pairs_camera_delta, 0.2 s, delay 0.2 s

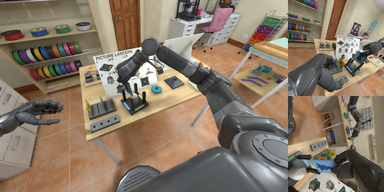R -103 -82 567, -36 28 89, -70 55 -45, 0, tips 20 42 124, 29 54 125, 6 54 125, -10 43 56, -22 42 51. L -338 68 415, 78 20 59, 30 71 -63, 50, tips 15 -14 124, 21 -79 126, 4 -79 125, -12 -80 122, -28 -82 109. Base. Head -23 48. Camera 1466, 0 -67 -75

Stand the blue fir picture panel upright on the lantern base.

R: position x=+0 y=+4 z=+5 rotation rx=+0.0 ry=+0.0 rz=-0.1 thumb thumb_x=+0 thumb_y=+33 thumb_z=-17 index index_x=-9 index_y=-16 index_z=-8 middle middle_x=-1 middle_y=-15 middle_z=-9 ring ring_x=+0 ring_y=+0 ring_z=+0 little little_x=+0 little_y=+0 little_z=+0 | L: position x=+0 y=+0 z=+0 thumb thumb_x=+0 thumb_y=+0 thumb_z=+0 index index_x=+0 index_y=+0 index_z=+0 middle middle_x=+0 middle_y=+0 middle_z=+0 little little_x=+0 little_y=-1 little_z=+0 | base forward=+0 left=+0 turn_left=+0.0
